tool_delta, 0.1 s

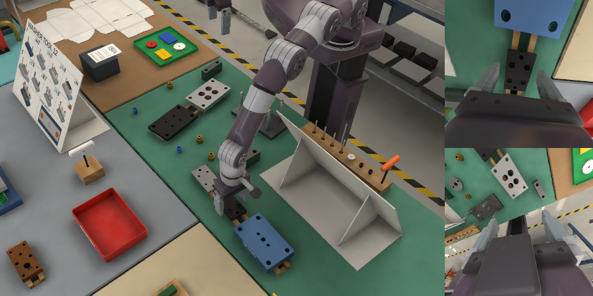R -9 821 1323, 0 100 0, -42 0 91, 94. L 31 1081 764, 0 100 0, -82 0 -57, 78. Base. Camera 1974, 0 74 67, 100 0 0

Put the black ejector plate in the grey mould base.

R500500500 L500500511500500500500 B500500500
